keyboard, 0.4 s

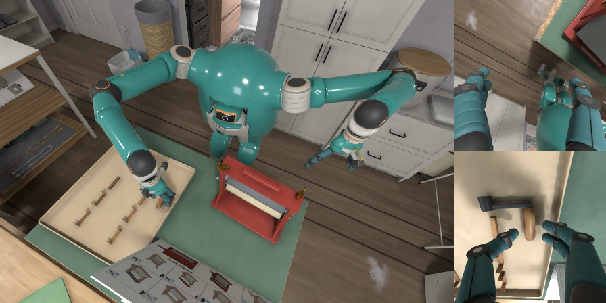R -207 740 318, 0 100 0, 94 0 -33, 38, tips 0 -28 145, 12 27 146, -12 27 147. L 380 600 393, 0 100 0, -100 0 -4, 126, tips 0 75 145, 12 -74 147, -12 -74 147. Base. Camera 782, 4 81 58, 100 -5 0

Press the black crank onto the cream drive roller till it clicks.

R> f9 x1
